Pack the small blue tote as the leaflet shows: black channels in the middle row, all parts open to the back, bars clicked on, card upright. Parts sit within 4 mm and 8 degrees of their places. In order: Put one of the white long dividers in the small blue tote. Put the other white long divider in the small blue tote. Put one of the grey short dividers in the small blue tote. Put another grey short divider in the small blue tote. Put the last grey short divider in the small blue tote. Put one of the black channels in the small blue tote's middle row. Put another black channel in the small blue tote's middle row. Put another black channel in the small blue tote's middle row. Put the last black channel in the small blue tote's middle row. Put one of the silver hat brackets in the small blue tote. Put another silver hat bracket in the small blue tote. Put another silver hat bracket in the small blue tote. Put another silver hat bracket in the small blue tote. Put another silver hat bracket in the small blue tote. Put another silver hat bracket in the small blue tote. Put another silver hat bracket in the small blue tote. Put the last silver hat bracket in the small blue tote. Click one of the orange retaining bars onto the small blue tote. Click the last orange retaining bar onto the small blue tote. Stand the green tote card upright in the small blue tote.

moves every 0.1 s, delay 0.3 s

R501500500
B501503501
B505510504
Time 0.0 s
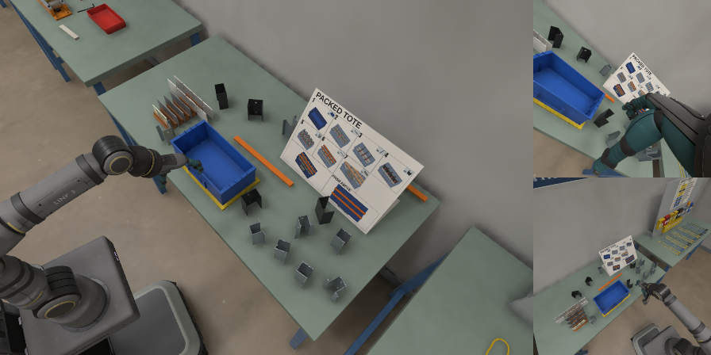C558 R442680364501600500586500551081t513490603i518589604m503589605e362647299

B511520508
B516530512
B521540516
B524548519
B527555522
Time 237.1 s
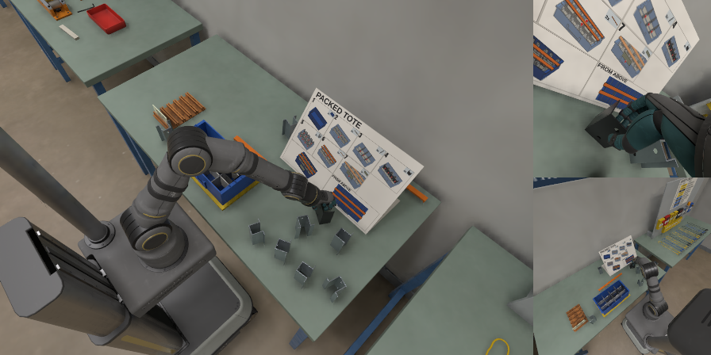C558 R542737371500600500598500518018t512524604i518555605m504555605e457641356

Ri500496500m500495500
Rt500503500i500496500m500495500
Rt500503500i500496500m500495500
Rt500503500i500496500
Ri500495500m500500499
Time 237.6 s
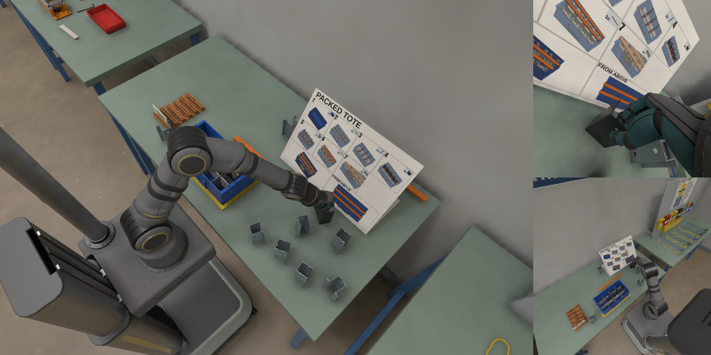C558 R542737371500600500598500518006t513529604i518549605m504547605e457641356

Rt501504499i499498499m500498499
Rt501510496i499495497m500496497
Rt502515494i499492495m500494497
Rm500494497
hold
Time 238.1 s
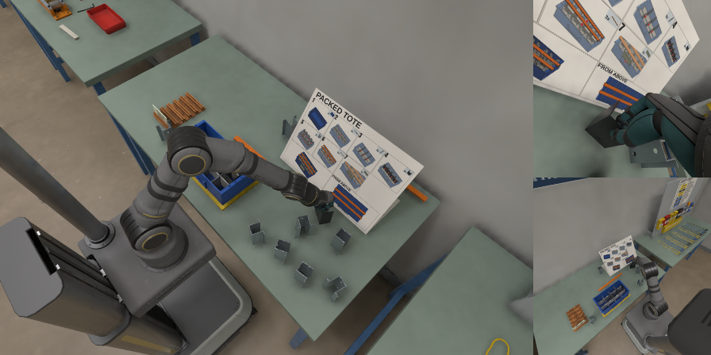C558 R542737371500600500598500518001t513531604i518544606m504544605e457641356

Rt501513495
R501497500
R501494500
R500489500
R500484500
R499478499
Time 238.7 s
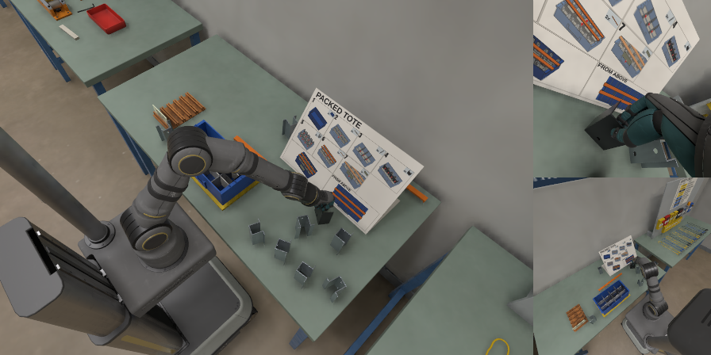C558 R542737371500600500598500518000t513533604i518544604m503543605e457641356

R499471499
R498465499
R500460498
R500457498
R500455499
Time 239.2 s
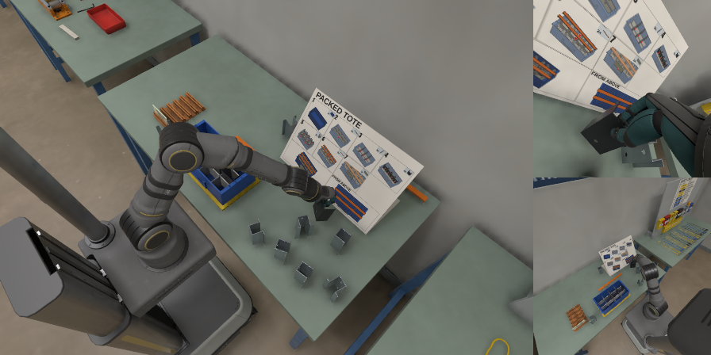C558 R542728370500600500598500518000t513533604i518544604m503543605e453638357

R497457502499500500500
R494462506499499500500
R488471511500498500500
R480481516500497500500
R472489519500496499500
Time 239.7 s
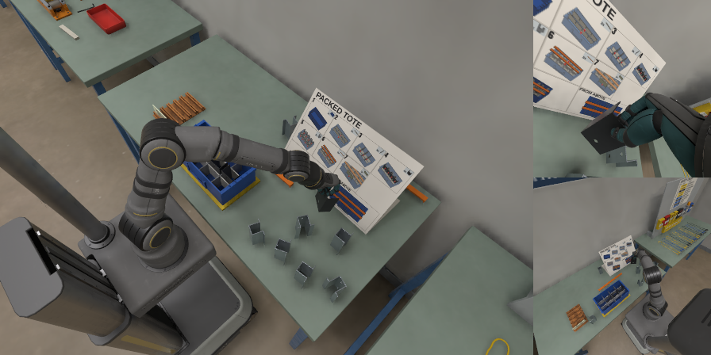C558 R541711370500600500598500518000t513533604i518544604m503543605e445634355

R466495521500495499500
R463498522501495499500
R461499522501495500500t500513495m500494497
R461500521501494500500
R461500519500494500500
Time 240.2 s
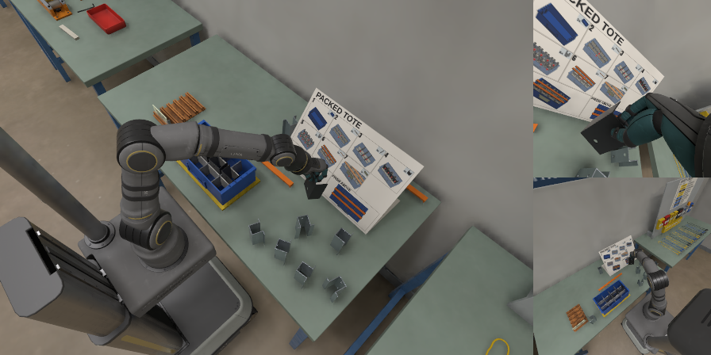C558 R531703378501600500597499523000t513533604i518544604m503543605e435630351

R461500518500494500500
R462500519500495499500e497500463
R462500520500495499500
R462501522501495499500
R463501522501495500500
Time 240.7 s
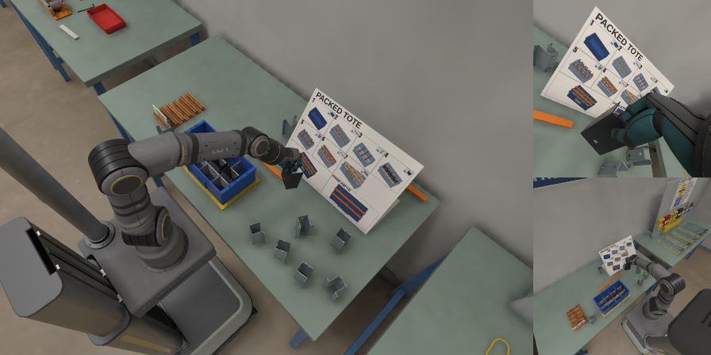C558 R515703386502600501595498531000t513533604i518544604m503543605e429627336

R463500521501494500500
R463500522500494500500
R463500522500494499500
R462502523500495499500
R462502523501495499500
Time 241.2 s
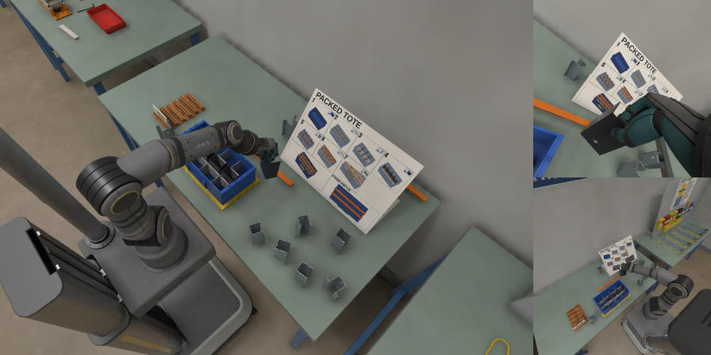C558 R498704396504600502592496538000t513533604i518544604m503543605e427627327

R462502522501495500500
R462500521501494500500
R463500520500494500500
R463499521500494499500t499513495i499492497m501493497
R463500522500494499500
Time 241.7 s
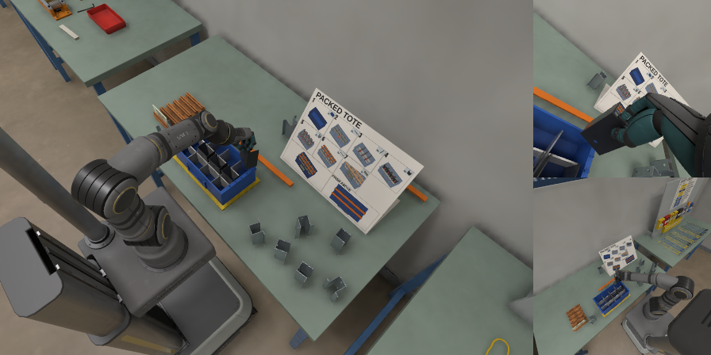C558 R481704406505600503589494546000t513533604i518544604m503543605e425627326

R462501523501494500500
R462501523501494500500
R462499522501495500500
R462498521501495499500
R463498521501495499500
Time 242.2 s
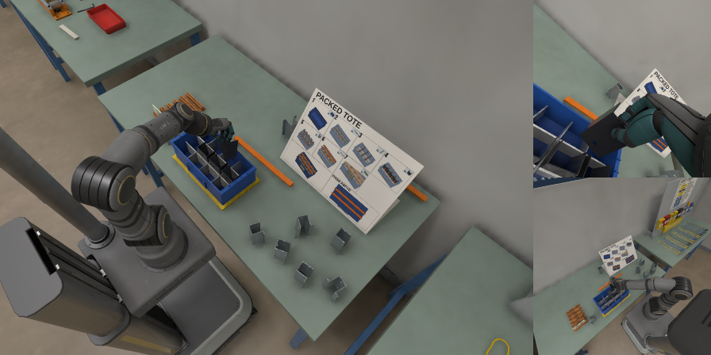C558 R464705416506600503584493553000t512533603i517544605m502543605e424627328

R464499522500494499500
R465500522500494500500
R466500520501495500500
R469499517501495500500
R473499513
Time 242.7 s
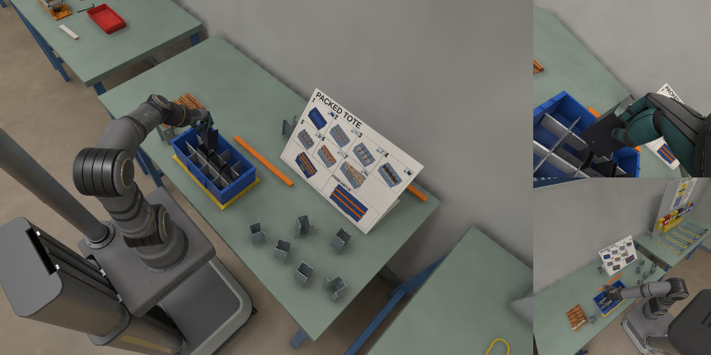C558 R448704425507600505580491560000t512533604i517544605m502543605e423627334

R478499512500497500500
R484500509500498500500
R489500507501498500500
R495500504
hold
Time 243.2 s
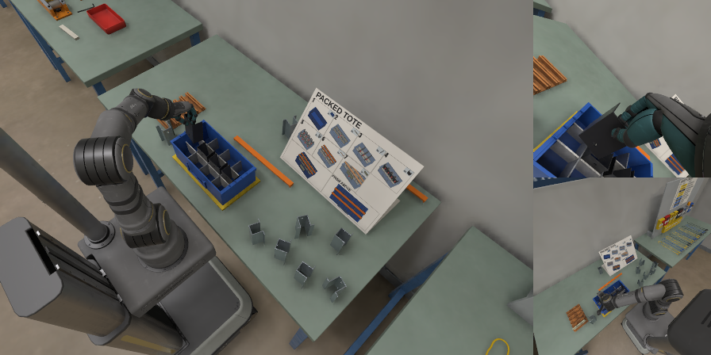C558 R433705434508600506575490565000t512533603i517544605m502543605e421627341

hold
hold
Rt499513495m502493496
hold
hold
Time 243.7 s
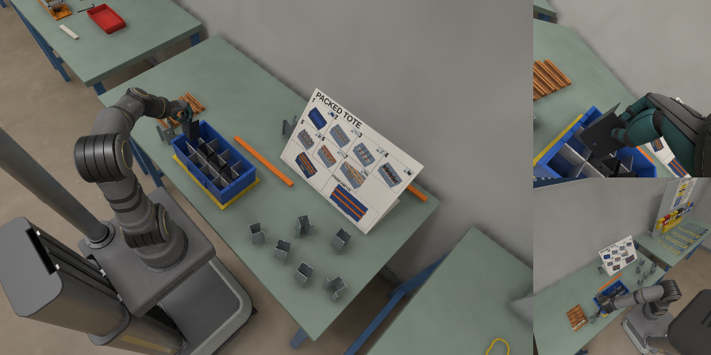C558 R431705435508599507574490566000t512533603i517544605m502543605e421627342

R502499499
hold
hold
hold
R501499500500499499500
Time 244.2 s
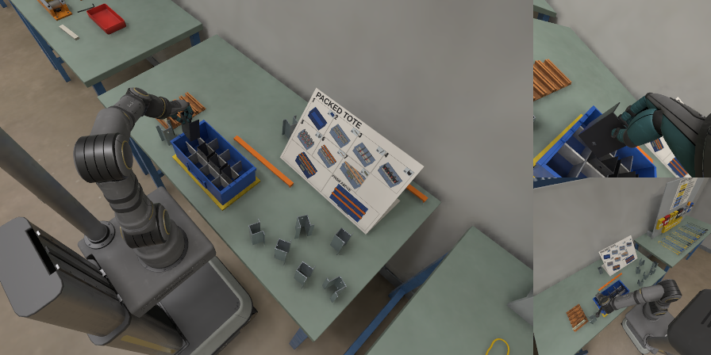C558 R431705435508599507574490566000t512533604i517544605m505543606e421627342

R501500500
R501502501500498498500
R501503501501497497500
R500504501502496496500
R500505501502495496500
R500506501502495496500
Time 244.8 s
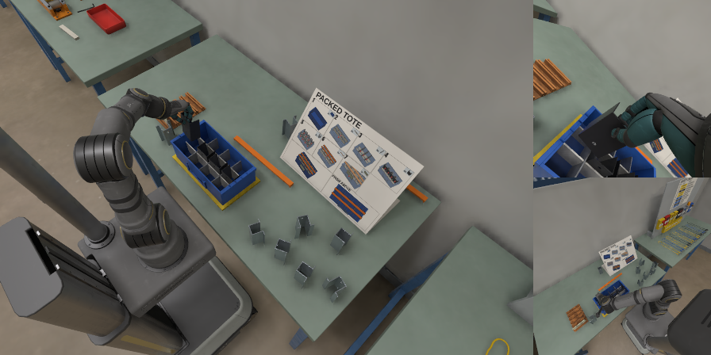C558 R431705435509599507573489567000t512533604i517544605m505543606e421627342

R501507501502495496500
R501509501
R501511500501498498500
R501512500
R501513500
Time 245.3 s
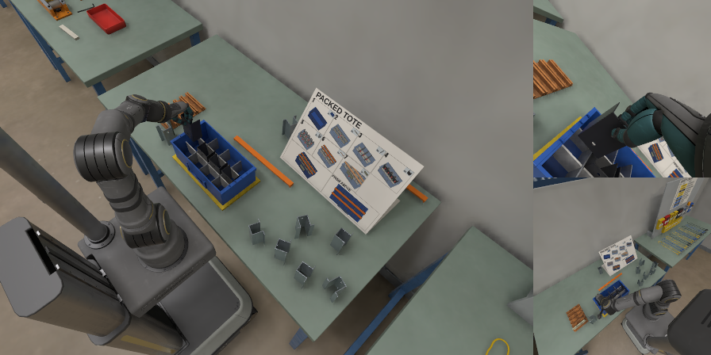C558 R431708436514598510568483571000t512533604i517544605m505543606e420627343

R501514500
R501515500
R501513500
R501510500
R501506500
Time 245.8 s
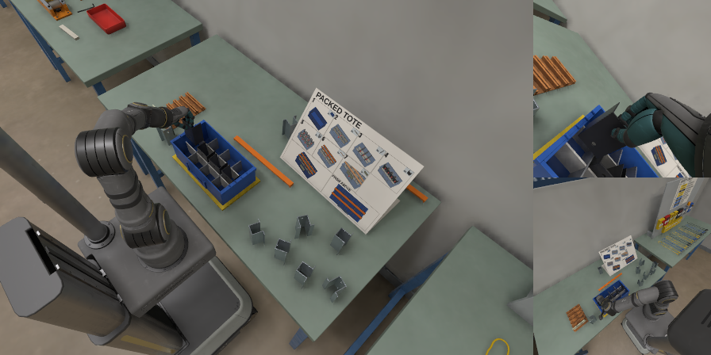C558 R431714436516598511566481573000t512533604i517544605m505543606e420628347

hold
R500501499
Rt500513495m499492495
hold
hold
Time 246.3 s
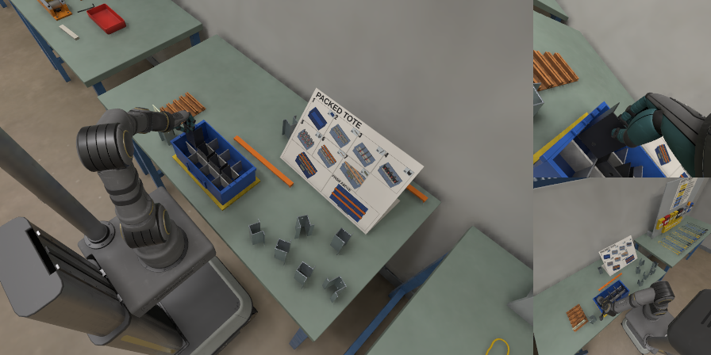C558 R431718437516598511566481573000t512533604i517544605m505543606e419628350

hold
R501501500500499499500m501494496
R501504500
R501506500500498499500
R500507499501499499500
